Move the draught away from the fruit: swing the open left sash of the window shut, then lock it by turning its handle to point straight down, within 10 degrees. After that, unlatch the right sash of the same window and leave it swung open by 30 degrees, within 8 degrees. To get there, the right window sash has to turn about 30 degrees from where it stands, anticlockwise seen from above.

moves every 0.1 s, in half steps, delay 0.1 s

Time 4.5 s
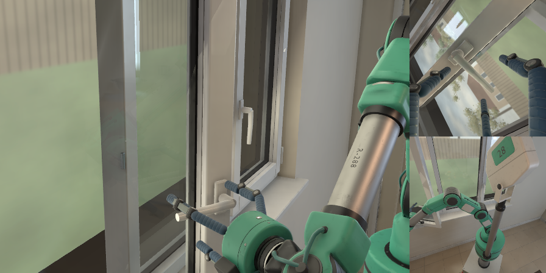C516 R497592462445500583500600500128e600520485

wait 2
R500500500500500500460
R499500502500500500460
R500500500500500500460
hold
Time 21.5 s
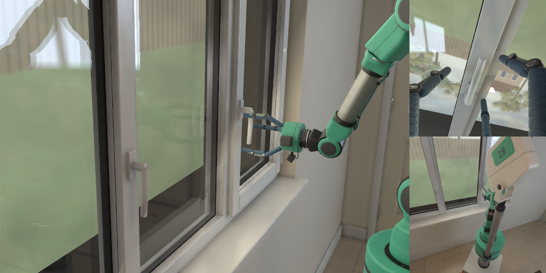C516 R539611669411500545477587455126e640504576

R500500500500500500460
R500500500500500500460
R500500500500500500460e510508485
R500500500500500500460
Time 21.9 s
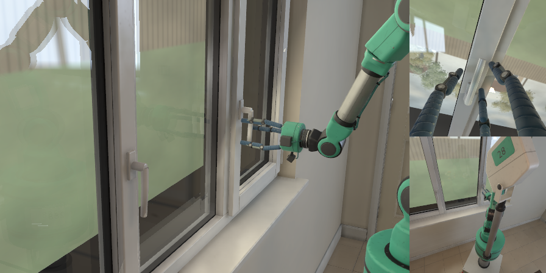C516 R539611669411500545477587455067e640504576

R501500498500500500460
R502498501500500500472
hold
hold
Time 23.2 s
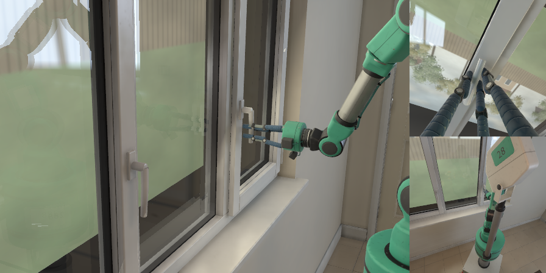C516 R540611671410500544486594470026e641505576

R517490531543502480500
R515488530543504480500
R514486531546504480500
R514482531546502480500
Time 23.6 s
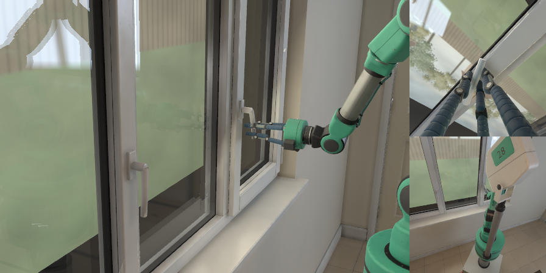C516 R542610676410501544500600498026e642506576

R513480528545502482500
R512478527545502482500
R512476527545502482500
R510474526545502482500
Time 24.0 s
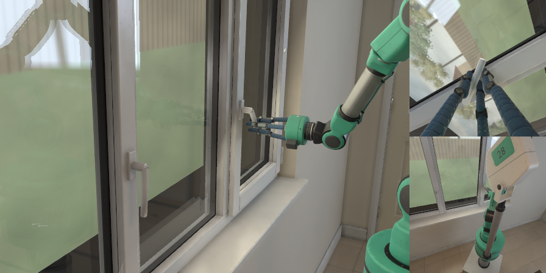C516 R544608679410501544511597521027e643506576

R512470524545502482500
R510468523546502483500
R510468520546502483500
R508466519546502483500
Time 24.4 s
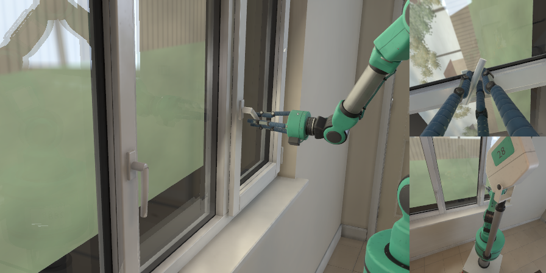C516 R546604683410502544523587544027e644506574

R508466516548502481500
R506464515548500481500
R505462514545500482500
R504464511542500485500e505492491
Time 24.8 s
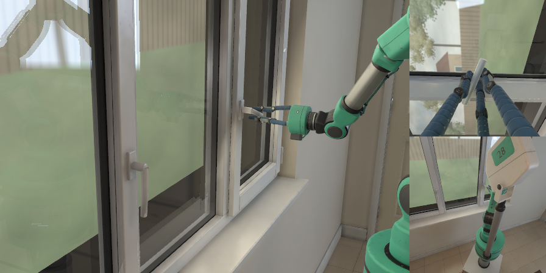C516 R547600685410502545534569565027e646507571

R504468508535500487500e504492495
R503470505530500491500e503496492
R502474504526500493500e505500491
Re503500492
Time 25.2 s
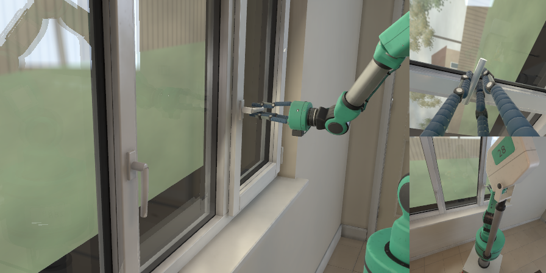C516 R547597686411502545539554575027e647505569

R500480503
hold
hold
R500478503517498495500
R500476503522498492500
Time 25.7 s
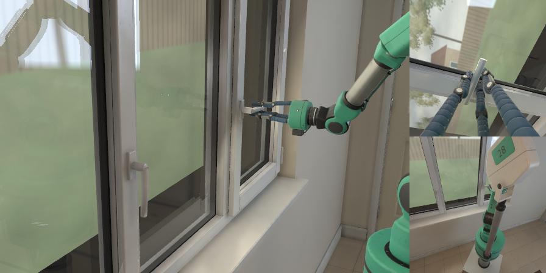C516 R547597686411501545539552576027e647505569

R502476501
R503480500
R506482499513498500500
R510484497
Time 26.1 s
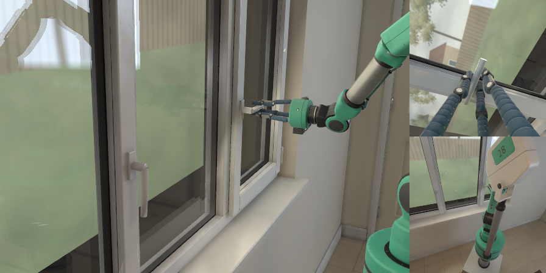C516 R548595686411502545540546579027e648505567

R511484496510496500500
R511484496508496499500
hold
hold
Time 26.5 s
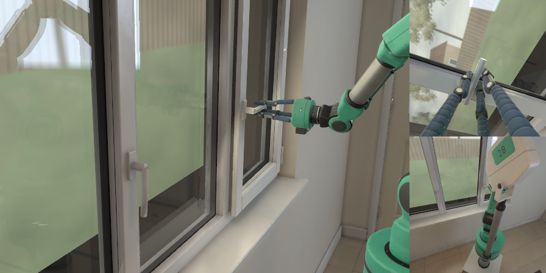C516 R550595685410501543539546580027e648505567

R500486500
hold
hold
R506490499504498501500
R511492496503496502500
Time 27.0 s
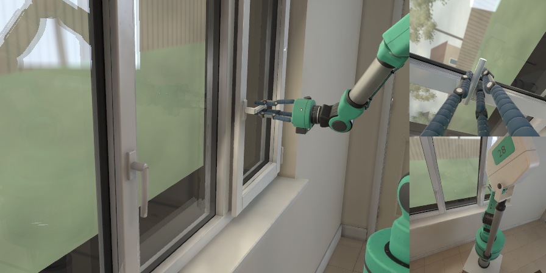C516 R550595685410501543539545580027e648505567

R518492494502494501500
R522494492502494501500
R527496491502494501500
R534496489500492500500
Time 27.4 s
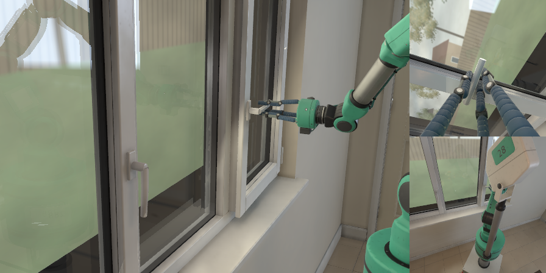C516 R553595684408500539535548581026e648505568

R541496486500490500500
R544496486503490500500
R545496487504490501500
R544496489504490501500
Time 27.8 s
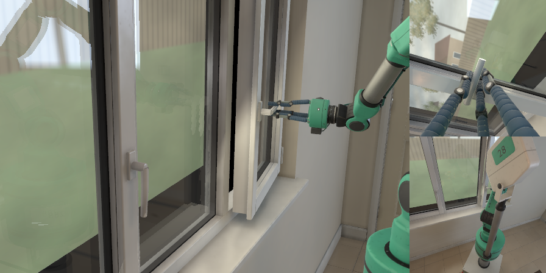C516 R563595681405500532528549583026e649504568

R545496492504488498500
R545496492504488498500
R546496493504490501500
R545496495504490501500
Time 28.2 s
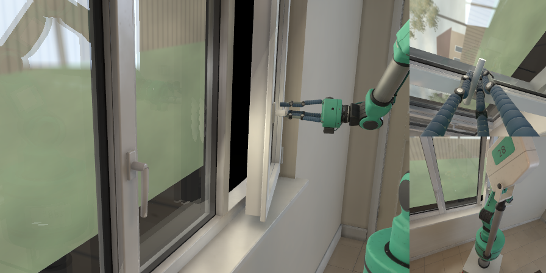C516 R574595679402500522519549585026e651505572

R545496495504490501500
R545496497504488501500
R548496497504488501500
R548498497504488501500
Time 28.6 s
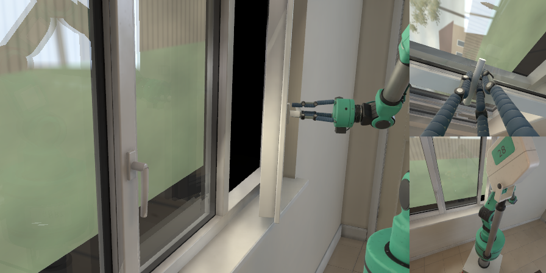C516 R583595678401500514512549586026e653505576

R547498499504490501500
R546496500504490501500
R546498500504490501500
R543498500504490501500
